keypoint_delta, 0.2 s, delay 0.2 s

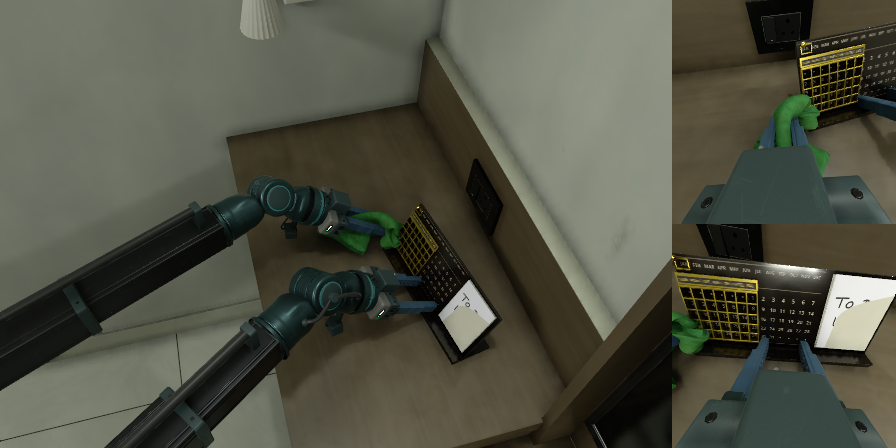R 148 894 526, 75 58 32, 40 0 -92, 45. L 81 889 673, 81 56 16, 20 -1 -98, 16. Camera 1706, 0 80 61, 100 0 0

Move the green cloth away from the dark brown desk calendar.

R502505502498507495496507495 L512501516498499517498499503
